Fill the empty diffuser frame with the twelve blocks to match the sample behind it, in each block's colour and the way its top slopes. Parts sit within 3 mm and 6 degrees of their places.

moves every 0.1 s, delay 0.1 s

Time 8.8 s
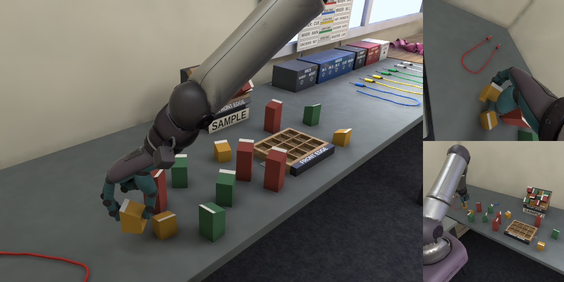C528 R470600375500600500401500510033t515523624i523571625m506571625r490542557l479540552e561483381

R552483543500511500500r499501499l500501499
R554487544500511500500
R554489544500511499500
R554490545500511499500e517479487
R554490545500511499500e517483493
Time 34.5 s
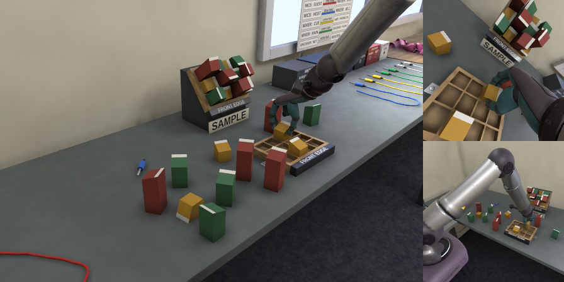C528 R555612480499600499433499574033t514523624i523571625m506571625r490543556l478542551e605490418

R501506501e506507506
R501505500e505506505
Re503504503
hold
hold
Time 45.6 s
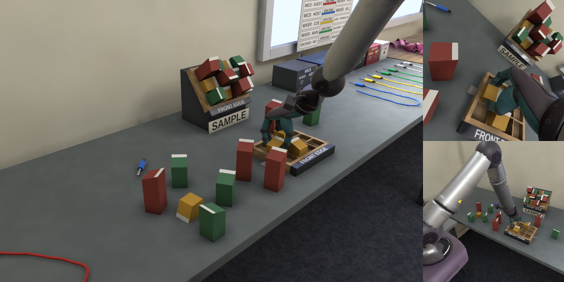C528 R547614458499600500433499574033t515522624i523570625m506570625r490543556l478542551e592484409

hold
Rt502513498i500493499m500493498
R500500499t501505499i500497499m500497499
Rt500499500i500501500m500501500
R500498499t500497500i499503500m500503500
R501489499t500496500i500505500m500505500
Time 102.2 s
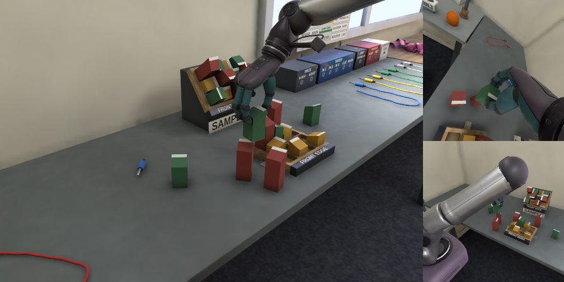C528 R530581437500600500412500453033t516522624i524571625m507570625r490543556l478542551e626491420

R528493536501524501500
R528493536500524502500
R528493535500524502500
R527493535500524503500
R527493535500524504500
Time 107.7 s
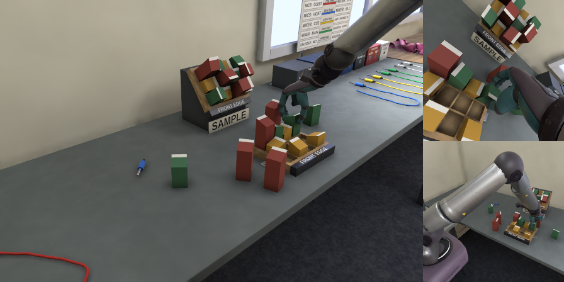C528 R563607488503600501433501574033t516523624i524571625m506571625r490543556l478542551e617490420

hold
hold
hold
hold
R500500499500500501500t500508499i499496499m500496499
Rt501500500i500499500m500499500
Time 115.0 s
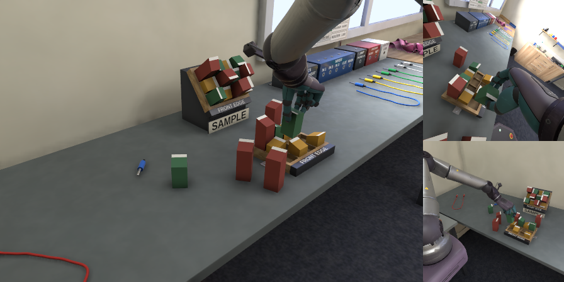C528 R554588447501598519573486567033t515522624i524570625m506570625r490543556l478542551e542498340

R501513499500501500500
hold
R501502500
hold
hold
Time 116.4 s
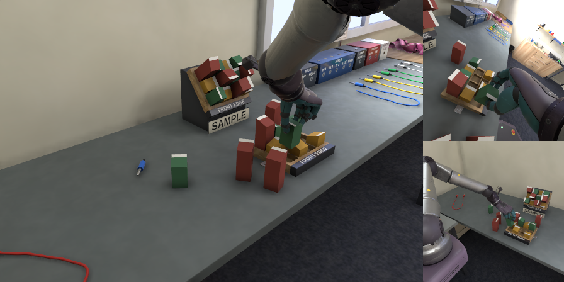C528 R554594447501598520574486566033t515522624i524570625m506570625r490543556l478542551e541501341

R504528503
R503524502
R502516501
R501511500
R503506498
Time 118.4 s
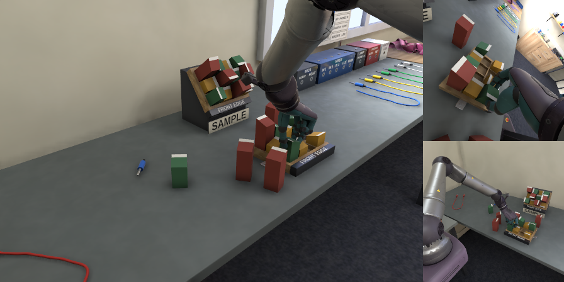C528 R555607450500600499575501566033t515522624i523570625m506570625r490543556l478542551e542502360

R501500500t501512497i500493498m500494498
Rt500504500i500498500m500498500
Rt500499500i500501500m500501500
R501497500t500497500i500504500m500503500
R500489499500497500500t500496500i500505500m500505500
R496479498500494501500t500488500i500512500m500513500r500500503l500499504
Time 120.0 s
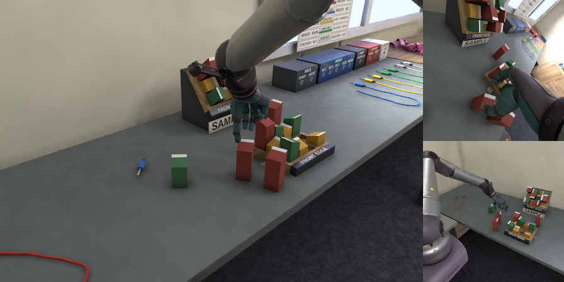C528 R516595439501600500535500594058t515510624i523583625m506583625r490541565l479540558e543496345

R435500478500478501500r500500501l500499501
R436500479500479500500
R443502481500481500500
R453505485500484501500
R468510489500488501500
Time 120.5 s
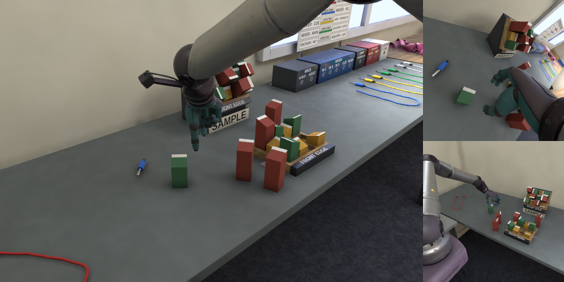C528 R490596430501600500506500600058t515510624i523583625m506583625r490540566l478539560e541500344

R480512494500491501500
R491512497
R497507499500497501500
R500503500
hold
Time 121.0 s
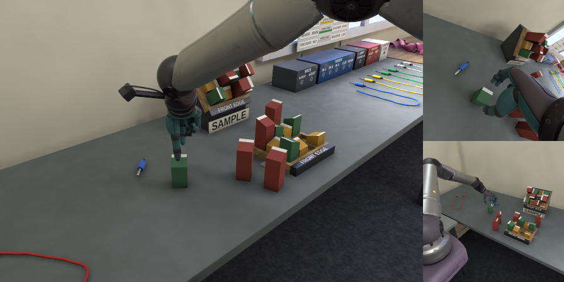C528 R482600428500600500496500600058t515510624i523583625m506583625r490540566l478539560e540503345

R501500500
hold
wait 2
R502507500500499500500
R502515499
R502523499
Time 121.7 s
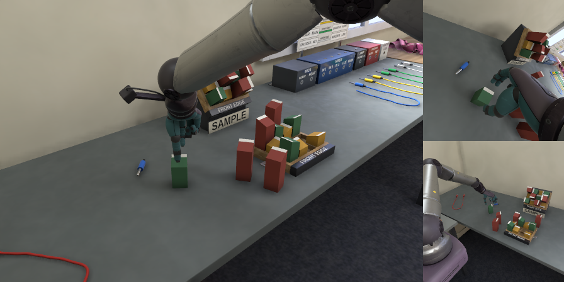C528 R483602428500600500495500600058t515510624i523583625m506583625r490540566l478539560e540504346

R501525499
R501521500
R501514500
R501507500
hold
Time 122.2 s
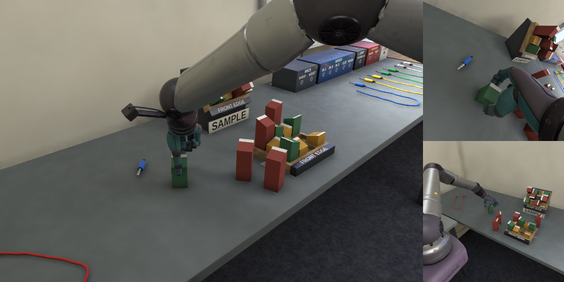C528 R482610428500600500495500600058t515510624i523583625m506583625r490540566l478539560e538510346

hold
hold
Rt500506500i500494500m500494500
Rt500512500i500488500m500488500
Rt500512500i500488500m500488500
Rt500506500i500493500m500497500
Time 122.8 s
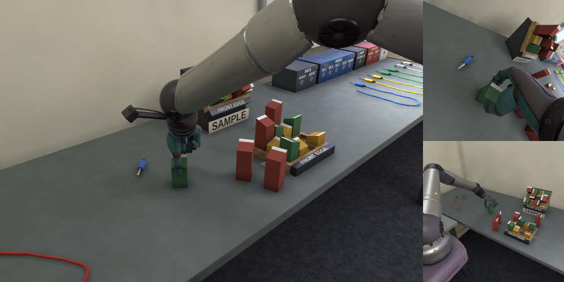C528 R482611428500600500495500600038t515520624i523573625m506573625r490540566l478539560e538510346

Rt500504499m500498499r500500499
Rt500509498i500496499m500495498r500500497l501501498
Rt501516496i499493498m500492497
Rm500493498r500500497l501500497
R502497500t501515497i499491498m500492498r500500497l501500497
R502489500
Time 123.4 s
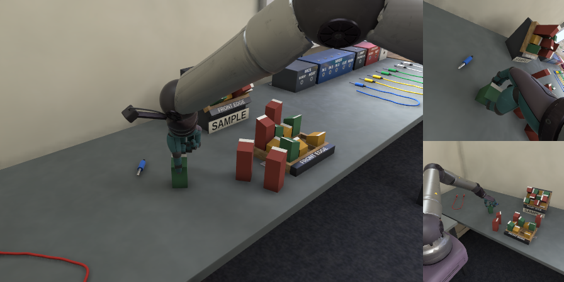C528 R482611428500600500495500600033t515523624i523571625m506572624r490540563l479539557e538510346

R502477501500499500500r500500497l500500498
R504462501500497500500i500492499r500500497l500500498
R508452503499494500500
R519446509499491500500r500501497l500501498
R531447516498489500500
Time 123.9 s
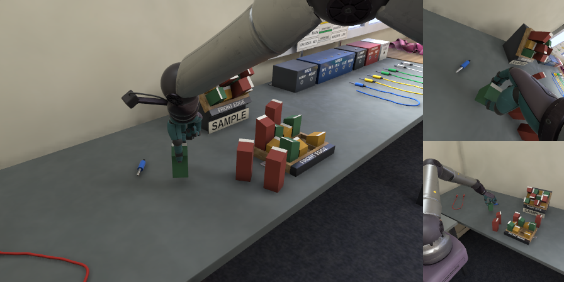C528 R484599428500600500490500600033t515523624i524571625m507571625r490540559l479540554e542498346

R544454523497488499500
R552463527496488499500r499501499l500501499
R559473530496488499500
R562479531496488499500
R564484531497487499500t502516496r500501499l500501499
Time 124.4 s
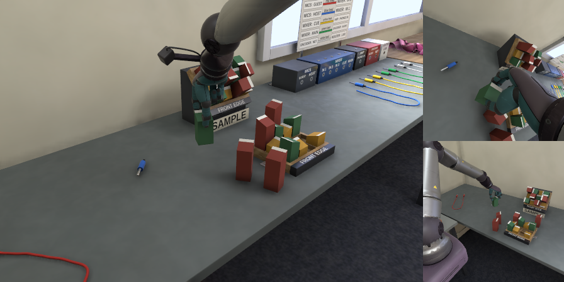C528 R502582438502600495474505596033t515523624i524570625m507571625r490542557l478541552e558476359

R563487531498487499500
R563489531501487500500
R563489531504488500500
R564489531508488500500
R564490530510487500500
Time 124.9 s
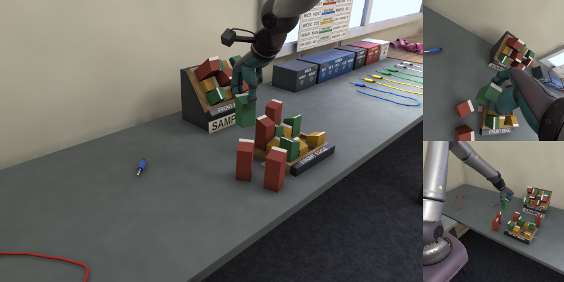C528 R528577451504600496457505590033t516523624i524571625m507571625r490542556l478542551e578465375

R565493530512487501500
R565499530512487501500
R562511529512487501500
R556523527511488500500
R542534520508489500500
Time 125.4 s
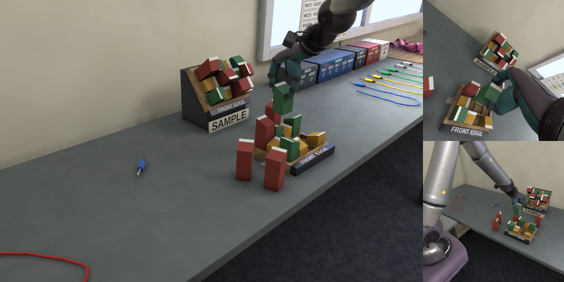C528 R554577465502599514441490580033t516523624i524571625m507571625r490542556l478542551e602462390

R527539513505491500500
R513535505502494500500
R505528502
R502517500
R501510499
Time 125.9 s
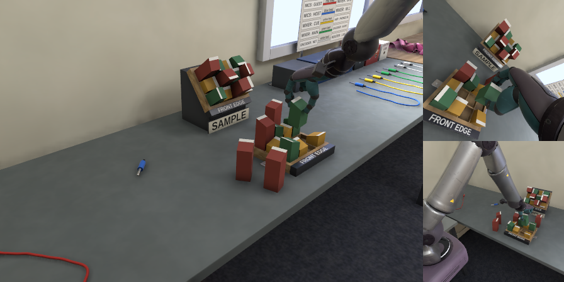C528 R563591470501598519433486573033t516523624i524571625m507571625r490542556l478542551e608470402

R501504499
hold
hold
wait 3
R500499498
hold
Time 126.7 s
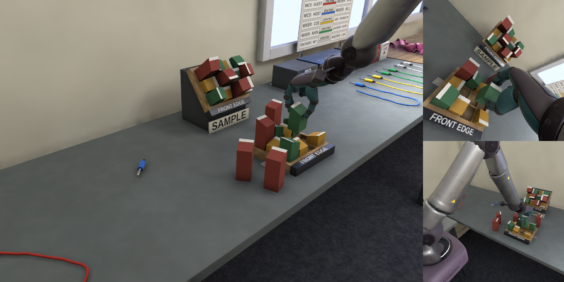C528 R563593470501598519433486573033t516523624i524571625m507571625r490542556l478542551e608471403

hold
hold
Rt503515497i498491498r500501500
hold
hold
R500512500
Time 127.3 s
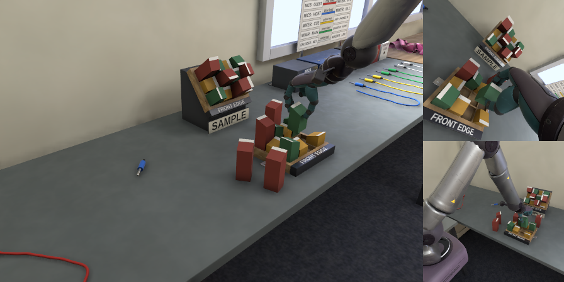C528 R563593469501598519433486573033t517522624i523571625m507570625r490543556l478542551e608471403

R499523501t500516497m499494499
R500528502
R501523502501500501500
R501516501
R501511499
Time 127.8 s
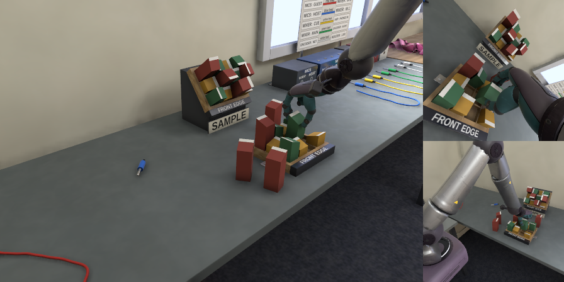C528 R562602470501598519433486573033t516523624i523571625m506571625r490543556l478542551e605477408

R498506497
R497503495499500500500
R500501495496500503500
R505501498492500505500
R506501503489500504500
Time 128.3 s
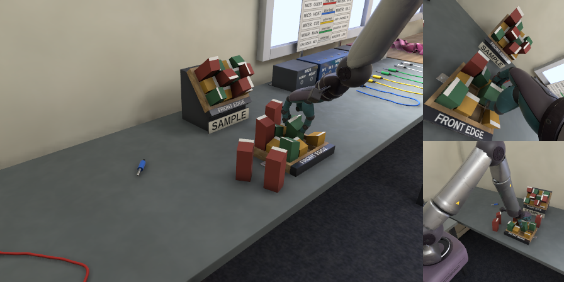C528 R562604469499598518433486573033t516523624i523571625m506571625r490543556l478542551e607478410

R503501506488500501500
R500503507487500498500t500515496m500493498
R499504507488500497500
R500503507
R501502505497500499500
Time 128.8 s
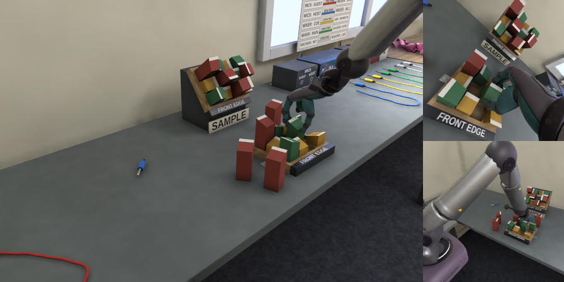C528 R562606472499600500433499574033t515523624i523571625m506571625r490543556l478542551e619483415

R501504503
R501506501
R500505500
hold
R500500500
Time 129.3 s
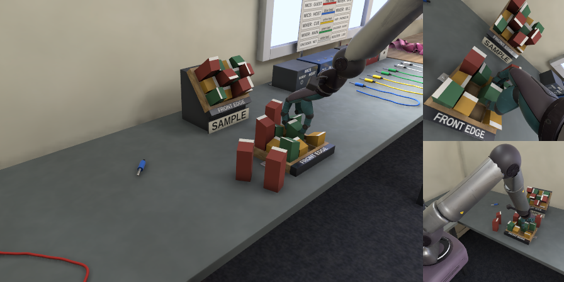C528 R562608472499600500433499574033t515523624i523571625m506571625r490543556l478542551e619484416

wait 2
Rt501512497i500494498m500494498
R500500499t500504499i500498499m500498499
Rt500499500i500501500m500501500
R500497499t500497500i500503500m500503500
R500489498500497500500t500495500i500505500m500505500
R499479497500495500500t500488500i500513500m500512500r500498503l501498502
R494468493500491500500t500490500i500510500m500510500r500497504l500499503
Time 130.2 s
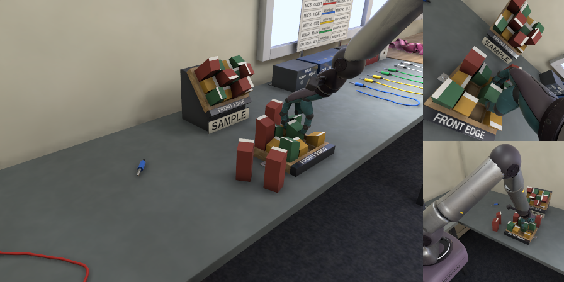C528 R562606472499600500432500574042t515518624i523575625m506575625r490543556l478542551e621484416

R487461487500488499500t500494500r500499505l500499504
R477461478500486499500r500499503l500499503
R468465469500484500500l501498504
R461475462500483500500r500500502
R457484458500483500500r500500502l501499504
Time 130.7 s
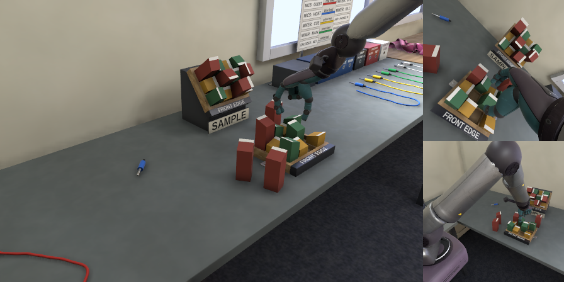C528 R554592465500600500420500560059t514510624i523584625m506584625r490540561l478539557e628478411

R455491457500483500500r500500502l500500502
R453495456500483500500r500500502
R453497455500483500500r500500502
R454499456500483500500r500500502
R459502460500485501500
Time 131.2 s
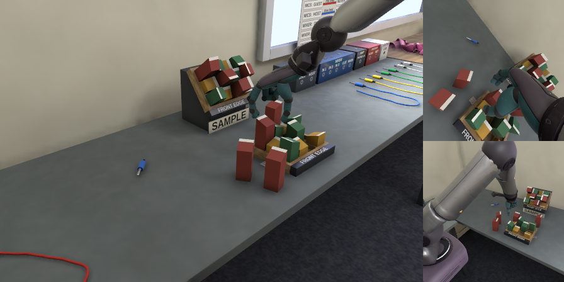C528 R533589445501600500407500537059t515510624i523584625m506584625r490540565l478539559e620477411

R466506466500487501500
R477510477500490501500
R486513485499493500500
R494511493499496500500
R498507497
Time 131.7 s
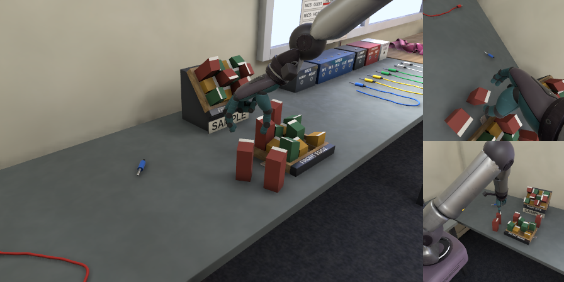C528 R524592436500600500403500524059t515510624i523584625m506584625r490540566l478539559e614482414

R500503498500499500500
hold
hold
hold
R501508500
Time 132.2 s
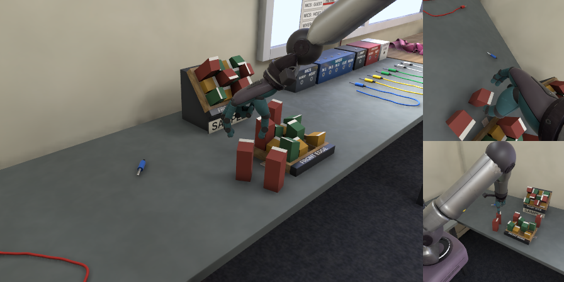C528 R523594435500600500402500522059t515510624i523584625m506584625r490540566l478539559e614482414

R501516500
R501525499
R501526499
R501522499
R501515499
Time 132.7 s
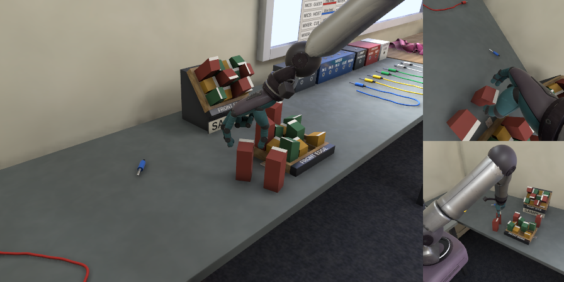C528 R523603435500600500402500522059t515510624i523584625m506584625r490540566l478539559e610487417

hold
hold
hold
hold
Rt500513500i500488500m500488500
hold
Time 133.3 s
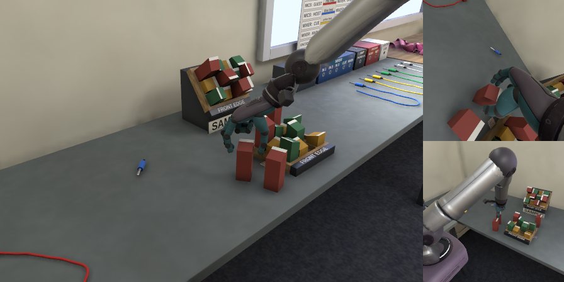C528 R523604435500600500402500522054t515512624i523581625m506581625r490540566l478539559e609488417

Rt500512500i500488500m500488500
Rt501501500i500499500m500499500
Rt501505499i500498500m500498499r500500499l501500499
Rt501513497i500495499m500495498r500500497l501500497
Rt501515497i499492499m500493498
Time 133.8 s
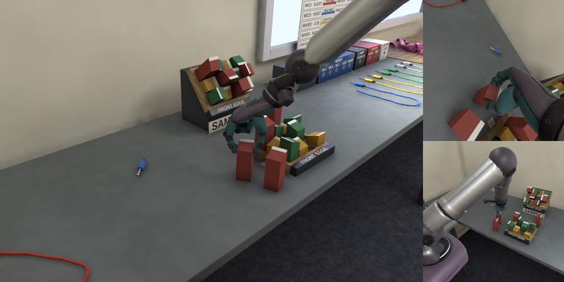C528 R523604435500600500402500522035t515523624i524572625m506572625r490540565l479539558e609488417

Ri499493498m500493498r500500497
R501494500t501515497i499490498m500491498r500500497l501501498
R501484500500501500500l501501498
R504470501500504500500r500500497l500501498
R508457503500508500500t501516496i499492498l500500498
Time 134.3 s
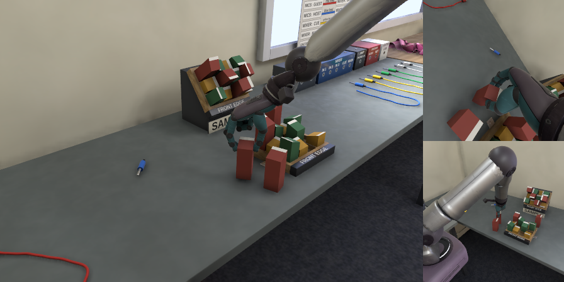C528 R523600436500600500403500523033t515523624i523571625m506571625r490540560l479540554e610485416

R519450508500513500500r500501497l500500498
R530447515500516500500
R543453521501518500500
R552462526501518500500r499501498l500501499
R558471529503519501500
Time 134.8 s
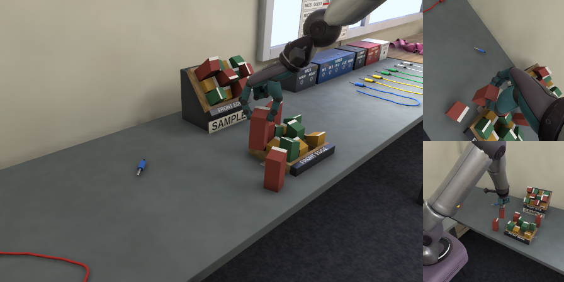C528 R536581442500600501410500544033t515523624i523571625m507571625r490541557l479540552e619469402

R561479530506519501500
R563483531510519501500r500502499l500501499
R564486530513518501500
R559492528512517501500
R550502523510515502500
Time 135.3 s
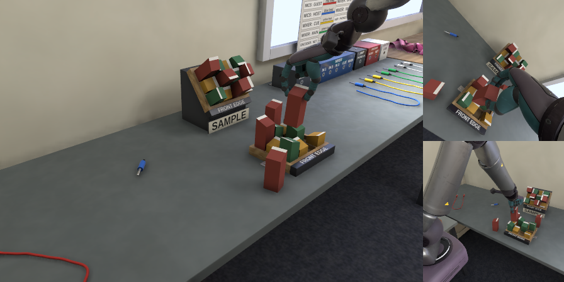C528 R561574455499599514425491565033t515523624i523571625m507571625r490543556l478542551e624459390

R535512516506512501500e481498497
R520518509e479503505
R508517503
R503512500
R501506499
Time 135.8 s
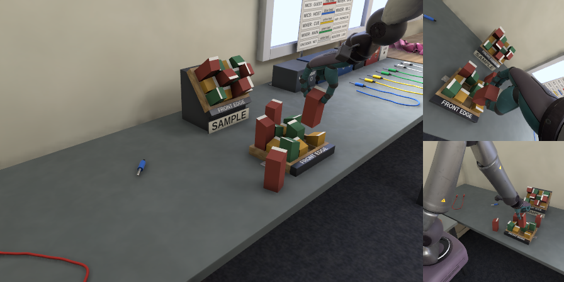C528 R570580460500598519432486572033t515523624i523571625m507571625r490543556l478542551e618460391

hold
hold
hold
R500511500501501500500
R499522501501502499500
R499534501
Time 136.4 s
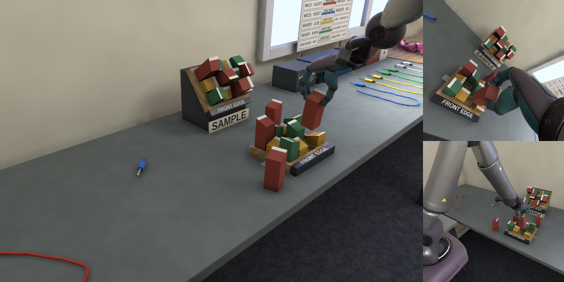C528 R570583460501598519433486573033t515523624i523571625m507571625r490543556l478542551e615461393

R499537501501501499500
R501533500
R501525500
R501516500
R500511499
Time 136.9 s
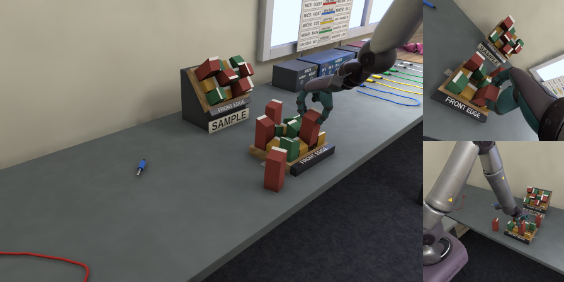C528 R570595461502598520433486573033t515523624i523571625m507571625r490543556l478542551e608469401

R498506497
R497503495
R501500496497499502500
R506499499493499504500
R507500504490500503500
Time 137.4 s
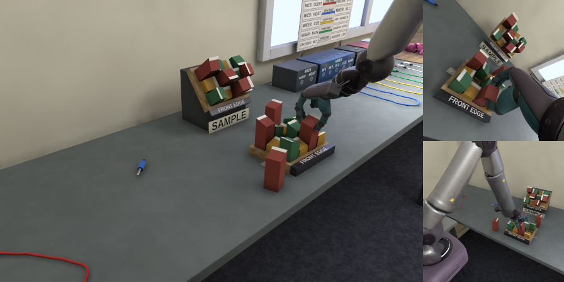C528 R569598460501598518433487573033t515523624i523571625m507571625r490543556l478542551e610470402

R504501508488500501500
R499502509487500498500
R498502510488500497500
R499502509
R500502506497500498500
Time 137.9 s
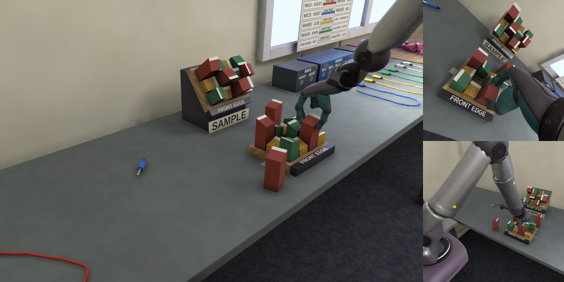C528 R570599463501600502433499574033t515523624i523571625m507571625r490543556l478542551e622473407

R500505503500500499500
R500506501
R500506500
Rt502516497i500492499
hold
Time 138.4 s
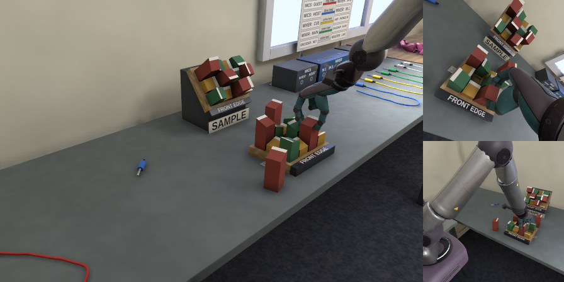C528 R570601464502600501433501574033t515523624i523571625m507571625r490543556l478542551e620475409

hold
hold
Rt502512497i499494499m499494498
Rt500504499i500498499m500498499
Rt500499500i500501500m500501500
R500498500t500497500i500503500m500503500
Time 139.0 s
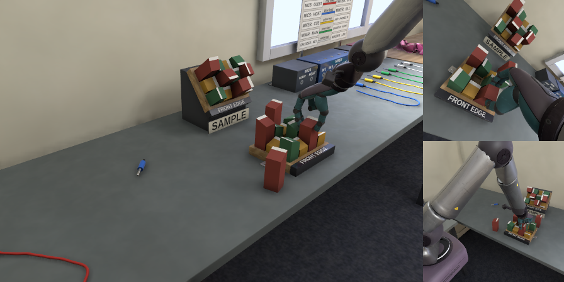C528 R570601464502600501433501574035t515522624i524572625m507572625r490543556l478542551e620475409

R500490501t500495500i500505500m500505500
R499480504t500487500i500513500m500513500r500498504l500498504
R495470512500499501500t500490500i500510500m500510500r500499503l500499503
R491466523499499502500m500506500r500498507l501498506
R485468537t500499500r500499504
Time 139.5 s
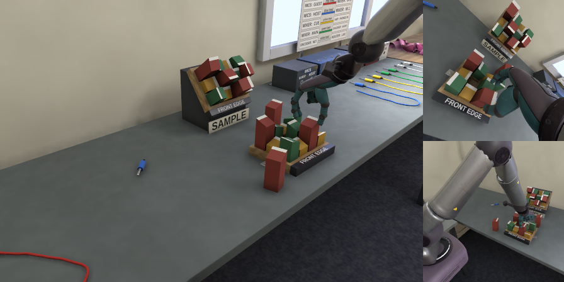C528 R567592469501600501433500574059t515510624i524584625m507584625r490541561l478540556e626473407

R480474547499499502500r500500504l500500503
R476481554500498501500r500500502l500500502
R475488557r500500502l500500502
R475493558
R476499556500499500500r500500502
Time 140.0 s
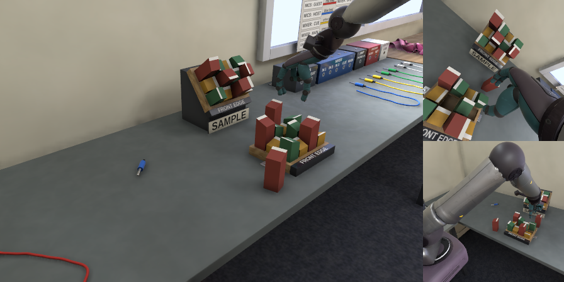C528 R558586490500600500431500573059t515510624i524584625m507584625r490541565l478539559e629485417

R479508548r500499501
R483515537501499500500r500499501
R490519523
R495518512
R499513505
